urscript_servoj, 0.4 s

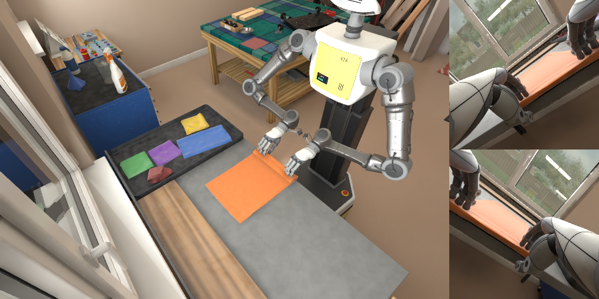R joints 25 37 -92 118 -42 -89 102, 433 -84 15, 46 1 -89, 89 1 46, 34, tips 14 25 134, 24 76 135, 6 76 136, -11 77 131. L joints 9 33 -75 117 -49 -79 89, 429 90 15, 46 1 -89, -89 -2 -46, 35, tips 14 -25 134, 24 -76 136, 6 -76 135, -11 -77 131. Torso joints 763. Base. Camera 1135 614 1061, -37 -59 -72, -81 59 -7
servoj([0.4280, 0.6500, -1.6141, 2.0556, -0.7363, -1.5581, 1.7785]) # right
rq_move(170) # right
set_thumb([0.014, 0.025, 0.134]) # right
set_index([0.024, 0.076, 0.135]) # right
set_middle([0.006, 0.076, 0.136]) # right
set_ring([-0.011, 0.077, 0.131]) # right
servoj([0.1486, 0.5757, -1.3176, 2.0355, -0.8584, -1.3844, 1.5561]) # left
rq_move(168) # left
set_thumb([0.014, -0.025, 0.134]) # left
set_index([0.024, -0.076, 0.136]) # left
set_middle([0.006, -0.076, 0.135]) # left
set_ring([-0.011, -0.077, 0.131]) # left
set_torso([0.763])
set_base([0.000, 0.000, 0.0000])

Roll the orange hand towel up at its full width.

servoj([0.3886, 0.6226, -1.6656, 1.8996, -1.0114, -1.5722, 1.9045]) # right
rq_move(171) # right
set_index([0.025, 0.076, 0.136]) # right
set_middle([0.007, 0.075, 0.136]) # right
servoj([0.1154, 0.5752, -1.3526, 1.8744, -1.1755, -1.3372, 1.7689]) # left
rq_move(170) # left
set_index([0.025, -0.075, 0.135]) # left
set_ring([-0.011, -0.077, 0.132]) # left
